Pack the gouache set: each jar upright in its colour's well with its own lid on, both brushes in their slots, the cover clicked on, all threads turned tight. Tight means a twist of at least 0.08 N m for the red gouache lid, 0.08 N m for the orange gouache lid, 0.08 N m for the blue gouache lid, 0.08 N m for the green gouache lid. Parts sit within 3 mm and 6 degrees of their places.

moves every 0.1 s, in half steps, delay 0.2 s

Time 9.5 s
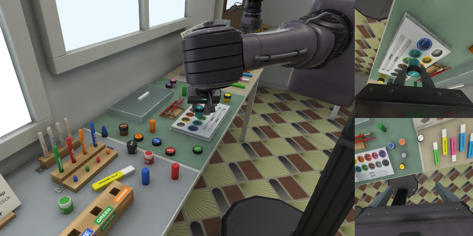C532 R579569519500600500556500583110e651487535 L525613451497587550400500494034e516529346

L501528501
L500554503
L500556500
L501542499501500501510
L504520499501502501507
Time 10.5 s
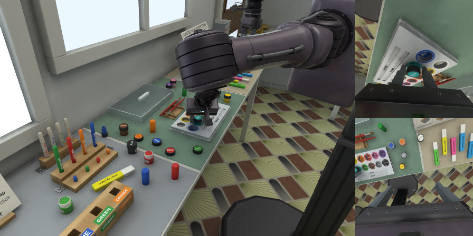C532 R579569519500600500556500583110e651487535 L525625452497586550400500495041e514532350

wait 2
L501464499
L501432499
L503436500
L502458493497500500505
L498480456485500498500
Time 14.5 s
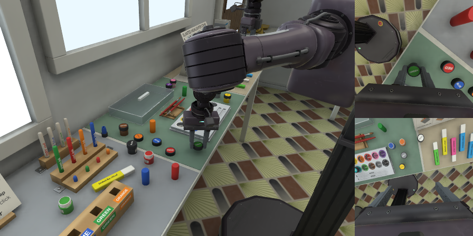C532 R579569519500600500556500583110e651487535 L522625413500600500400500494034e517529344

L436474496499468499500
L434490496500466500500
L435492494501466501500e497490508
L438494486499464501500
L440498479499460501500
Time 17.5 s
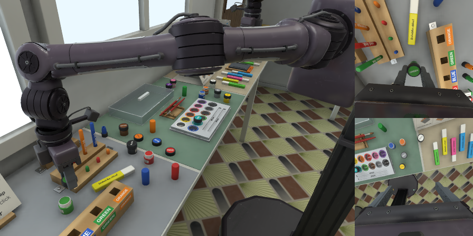C532 R579569518500600500556500583110e651487535 L437611353501600501568500427034e509528359

Le496522525
hold
L509496498500500503500
hold
L506498500
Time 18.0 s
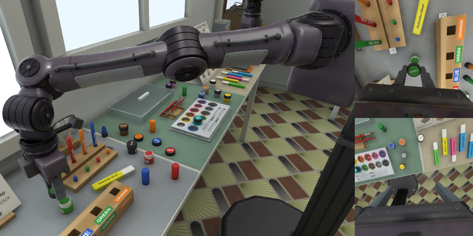C532 R579569519500600500556500583110e652487535 L432614349501600500577499436034e505535372

hold
hold
hold
hold
L507496502
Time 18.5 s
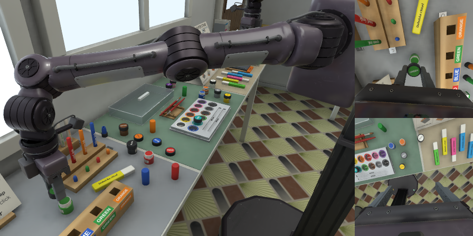C532 R579569519500600500556500583110e652487535 L432614349500600500577500436034e505535372

L510496502
hold
hold
hold
hold
L512510508e502496487
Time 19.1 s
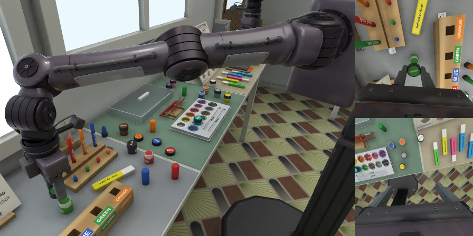C532 R579569519500600500556500583110e652487535 L433614349500600500577500436034e505535372

L516522512e507492472
L514530509e505502479
L510534505e500520503
L506530503e498522513
L504522504e500516511
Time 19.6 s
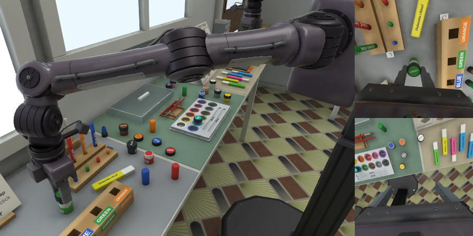C532 R579569518500600500556500583110e652487535 L435620350500600500577500436034e506534367

L504510502e500510508
hold
hold
hold
L506502500500524500500
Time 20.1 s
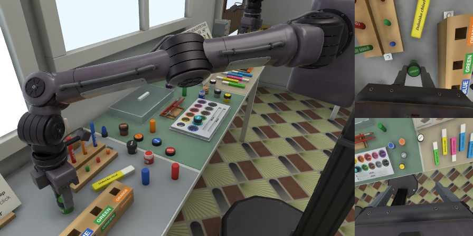C532 R579569519500600500556500583110e652487535 L434624350500600500577500436034e506537368

L506504500500552500500
L506506500500576500500
L507506502500594500500
L507506502500602500500e502500496
L506506500500604500500
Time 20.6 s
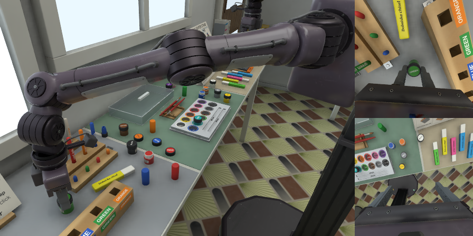C532 R579569519500600500556500583110e651487535 L434624350500600500550500413034e506535367

L507506499499604499500e498508507
L507506499500604500500
L506506497500604500500e498508504
L506506497500606500500
L506506497499604499500e498506510
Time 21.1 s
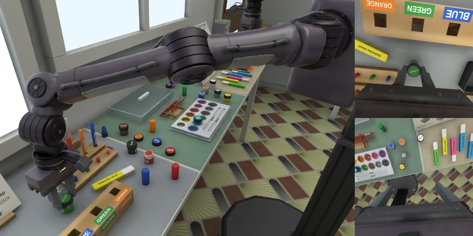C532 R579569519500600500556500583110e651487535 L434624351500600500448500415034e507534365

L506506497499604499500e498508510
L506506497500604500500e497510506
L506506497500604500500
L504506496500604500500e497506506
L504506496500604500500
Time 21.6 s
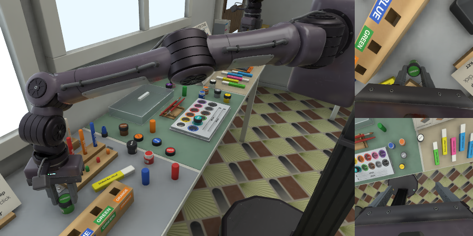C532 R579569519500600500556500583110e651487535 L435624351500600500400500496034e507535366

L503506497499604499500e498506510
L503506497500604500500e498514513
L503506497500604500500
L504506499500604500500e498508507
L504506499500604500500
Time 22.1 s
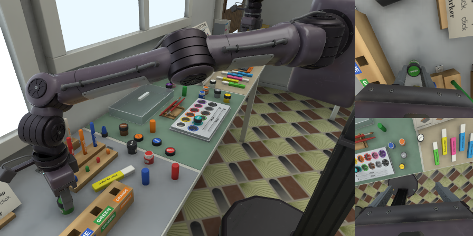C532 R579569519500600500556500583110e651487535 L435624350500600501441500581034e507535366

L503506500500604500500e498506507
L503506500500606500500e498510510
L503506500500606500500e498510510
L503506500500604500500e498508507
L503506500500600500500e500506506
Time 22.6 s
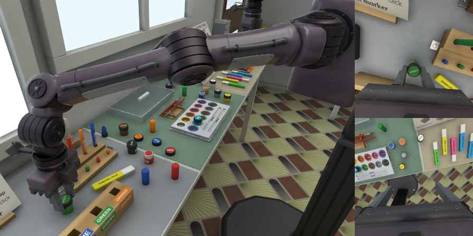C532 R579569519500600500556500583110e651487535 L435624350500600500535500594034e507535366

L503502503500584500500
L503500503500564500500
L504498502500536500500
hold
hold
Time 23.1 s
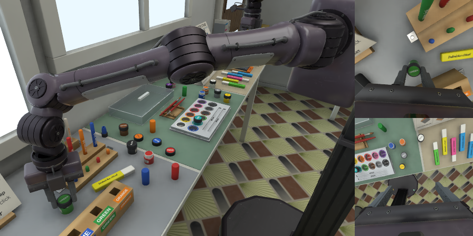C532 R579569519500600500556500583110e651487535 L434624350500600500590500544034e507534366

L506498500500500500510
L506498500500500500507
hold
hold
hold
hold
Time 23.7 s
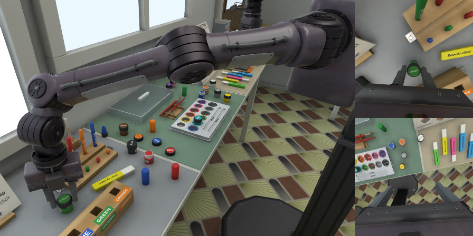C532 R579569519500600500556500583110e652487535 L434625350500600500591500542043e507533365

L504498502500494500500
L504496502500458500500e495516518
L504496502500420500500
L506498500499402501500
L506498500499398501500
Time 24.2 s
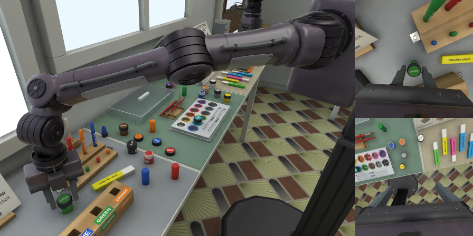C532 R579569519500600500556500583110e652487535 L434624350501600500579499561041e507535366

L506496500500396500500e495516521
L507496502500396500500e498506510
L506496500499394501500e500502503
L507498502500394500500e500502503
L507498502500396500500e500502503
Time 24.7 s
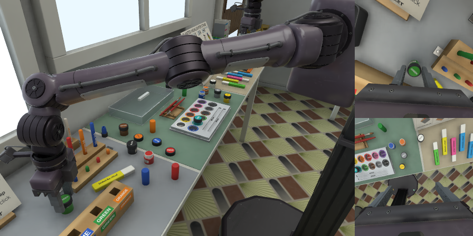C532 R579569519500600500556500583110e652487535 L434624350500600500492500600041e506538370

L506496500499396501500e499500501
L506496500499394501500e497502503
L506496500500394500500e498502504
L507496502500396500500e498502504
L507496502500396500500e498502504
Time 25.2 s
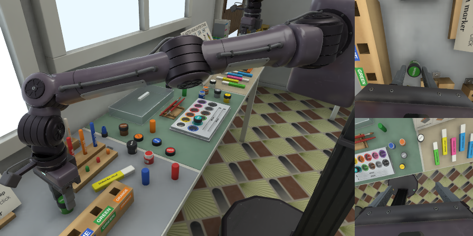C532 R579569519500600500556500583110e652487535 L434624350500600500411500546041e506538370

L507498499500394500500e497502503
L507498502500394500500e500502503
L506496500499398501500e498502504
L506496500499408501483e500502503
L507496502500444500500
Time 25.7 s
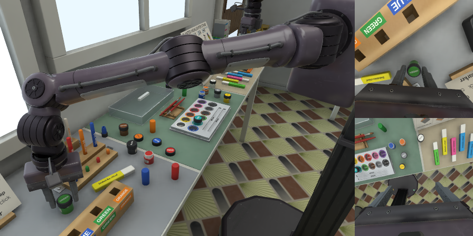C532 R579569519500600500556500583110e652487535 L434624350500600500413501450041e506538369

L507496502500480500500
hold
hold
hold
L506498500500504500500
L506502500500524500500
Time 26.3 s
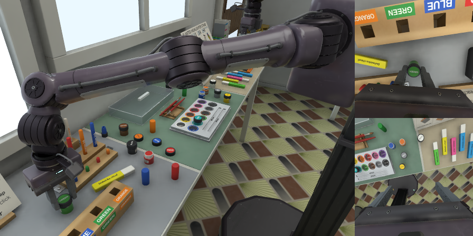C532 R579569519500600500556500583110e652487535 L434624350500600500436500423034e506539370

L507506502500550500500
L506510503500578500500
L507516502500598500500
L507520502501606499500
L507522502500606497500e501508504
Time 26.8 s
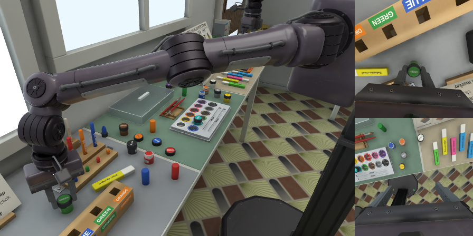C532 R580569519500600500556500583110e651487535 L434624350500600500413500451034e506537368

L507522502500606497500e501512507
L507522502500608497500e501512504
L507522502500608497500e503510503
L508522500501606499500e500512503
L508522500501608499500e501510501
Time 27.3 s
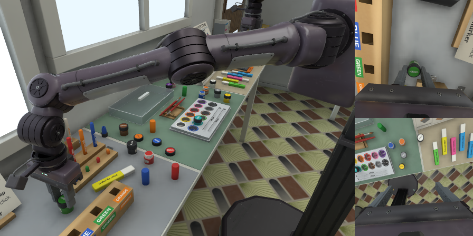C532 R580569519500600499556500583110e651487535 L434624350500600500411500546034e506535367

L508522500499608499500e501510501
L510522499499608499500e500512500
L510522499500608497500e500510503
L510522499500606497500e500510503
L510522499499608499500e498514504
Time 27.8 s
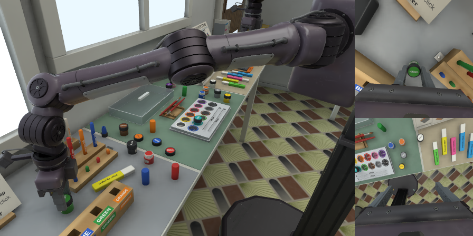C532 R580569519500600499556500583110e651487535 L434624351499600500492500600034e507536367

L509522498499608499500e500512503
L507520496500604497500e501508504
L507512496499588499500e497504500
L504502496499566499500e500494497
L504500496499536499500
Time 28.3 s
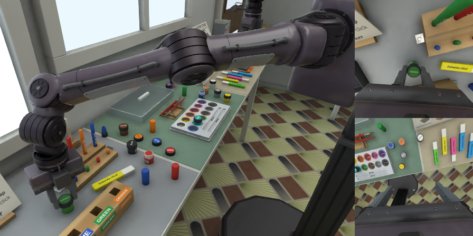C532 R580569519500600499556500583110e651487535 L434625351500600501579500561034e507536367

hold
L507500499500502500500
hold
hold
L506472500
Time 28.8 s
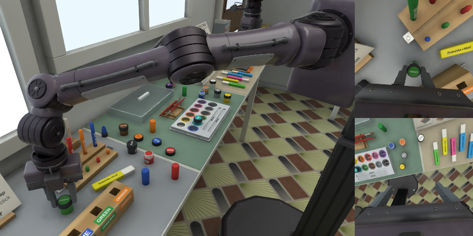C532 R579569519500600500556500583110e651487535 L434625350500600500594500534034e507534365

L508442503
L515414519
L527404538
L535432550
L534468555
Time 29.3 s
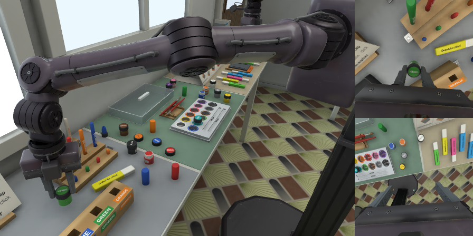C532 R579569518500600500556500583110e652487535 L435614352500600500594500534034e508527361

L533486557499502499500
L531490558
L531492558
L533494557
L534496558
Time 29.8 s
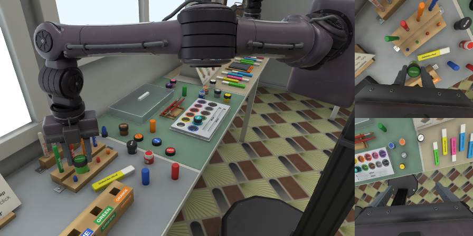C532 R579569519500600500556500583110e651487535 L443604367500600499594500533034e513521351

L537498561
L546498583
L558500604
L564498615e488488525
L566496613503502500500e484482533
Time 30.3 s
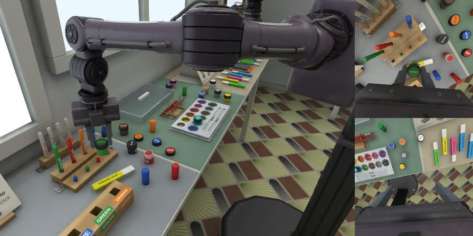C532 R579569518500600500556500583110e651487535 L452603385500600500594500534034e515521349

L573496609
L580498603
L588500596
L594498590e484484547
L601498584500502500500e486472550
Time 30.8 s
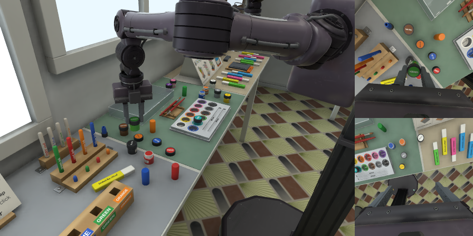C532 R579569519500600500556500583110e651487535 L471603416500600500595500533034e511518356

L604496578e486478556
L607498575e486484559
L608498577e488478573
L607498575e492472586
L606500574e496478593
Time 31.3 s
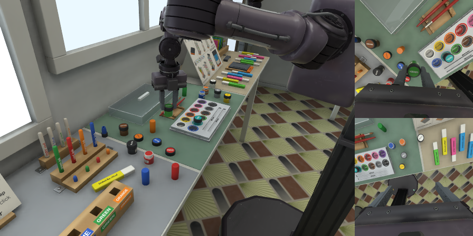C532 R579569519500600500556500583110e651487535 L499603439500600500595500532034e507513369

L604508573e500492600
L598518568e501504596
L563534545501502499500
L526544517
L506530500
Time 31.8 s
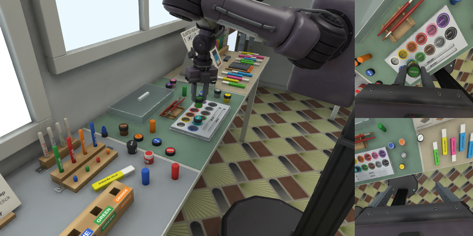C532 R579569519500600500556500583110e651487535 L527605460500600500595500532034e507509395

L499510496
L500500497
hold
L501498499
hold
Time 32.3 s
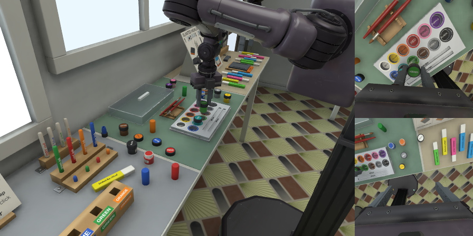C532 R579569519500600500556500583110e651487535 L530612462500600500595499531034e506513399

hold
L497526497
L494552497
L496556498
L499542499500500500510
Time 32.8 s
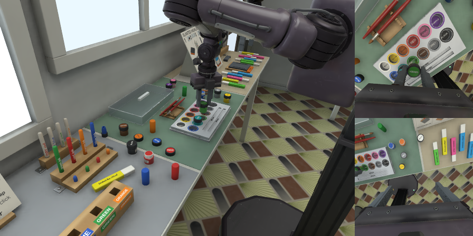C532 R579569519500600500556500583110e651487535 L530614462500600500595500531034e506514400

L501522499501500501507
hold
L501500499
hold
hold
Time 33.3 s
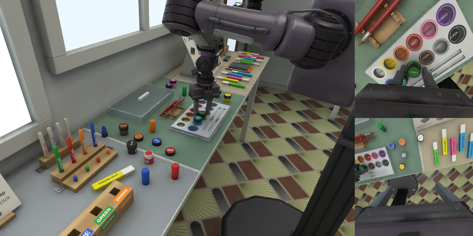C532 R579569519500600500556500583110e651487535 L530624462500600500595500531044e506519402

hold
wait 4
L497500497
hold
hold
hold
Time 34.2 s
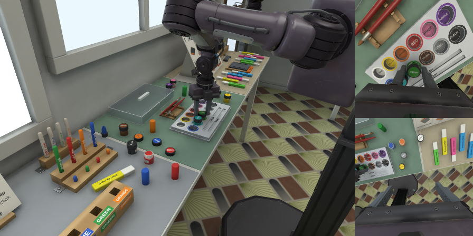C532 R579569519500600500556500583110e651487535 L529624462500600500595500531041e505519401

L501464499
L501430499e506460489
L500434497
L492456494499502499503
L447480481499512499500
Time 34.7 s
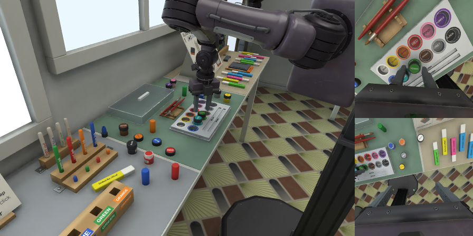C532 R579569519500600499556500583110e651487535 L529616462500600501595500531041e506515400

L400496464500526500506
L378502452500536500500
L372500449500542500500e501494453
L373500451500546500500
L373500453500548503500e498512474
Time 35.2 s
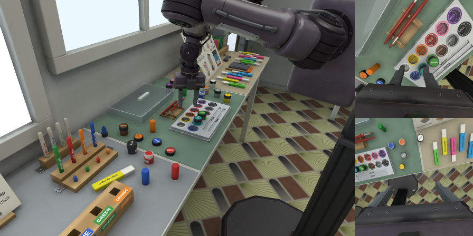C532 R579569519500600499556500583110e651487535 L511611456501600500599499514047e506512388

L375502452500550503500
L375502452500548500500e497514500
L373502453500544500500e495518518
L383508455499540501500e494518532
L418520470500530503500e493526534
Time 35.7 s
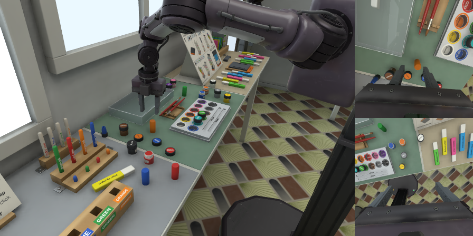C532 R579569519500600500556500583110e651487535 L475612442501600500595499470047e506513380

L454530482500520503500e493532528
L483522494e496522517
L499506499e498512510
Le500502508
L503496500500500500500
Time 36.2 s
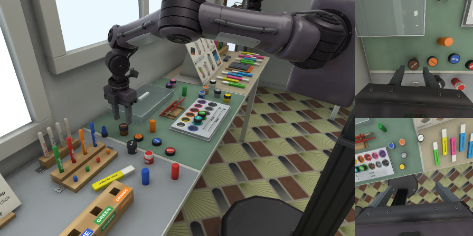C532 R579569519500600500556500583110e652487535 L455617435501600500585499448047e504519386

hold
hold
hold
hold
L504498499
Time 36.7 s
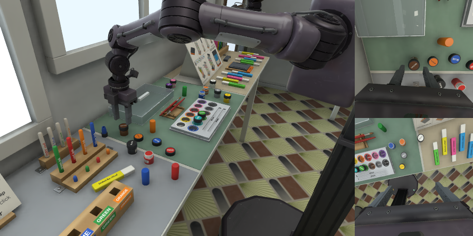C532 R579569519500600500556500583110e652487535 L455617435500600500585500448047e504519386

L506498500
hold
hold
hold
L501518499
L501536499
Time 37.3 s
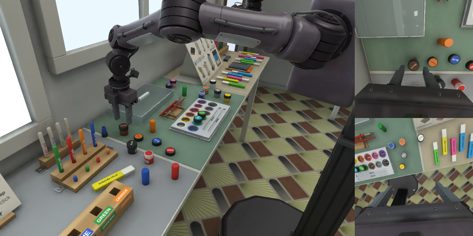C532 R579569519500600500556500583110e651487535 L455617435500600500585500448047e504519386

L501536499
L503526500
L503514497
hold
hold
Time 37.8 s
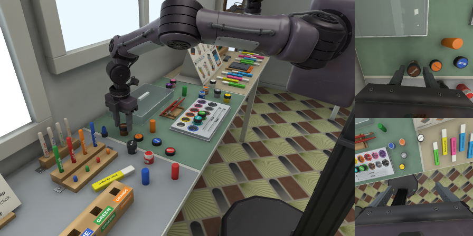C532 R579569519500600500556500583110e651487535 L455625435501600500585499448047e504523388

L503496500500502500482
hold
L503498500
hold
hold
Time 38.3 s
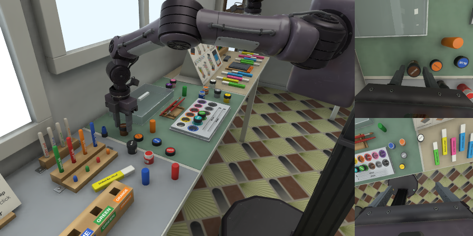C532 R579569519500600500556500583110e652487535 L455625435501600500585499447038e504523388

hold
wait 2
L503474500
L506444500
L520418507501498501500
L542408516
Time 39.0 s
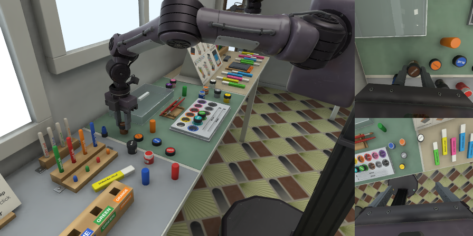C532 R579569519500600500556500583110e652487535 L455621435500600500585500447034e504522387

L574428530500498500500
L600460544499498499500
L612484552499498499500
L617494553500496500500
L617498553500496500500
